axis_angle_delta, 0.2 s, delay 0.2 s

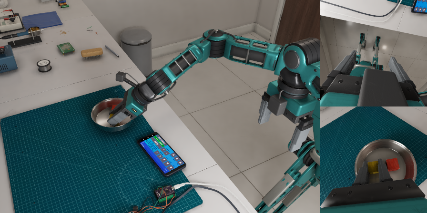R 632 -435 38, 63 -35 -70, -48 -88 0, 27. L 345 -32 198, 0 0 -100, 0 -100 0, 94. Camera 837 321 726, -34 -69 -64, -89 45 -1

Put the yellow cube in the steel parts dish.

right position: 0.0 0.0 -0.2; gripper: 1.7
left position: 0.0 0.0 0.0
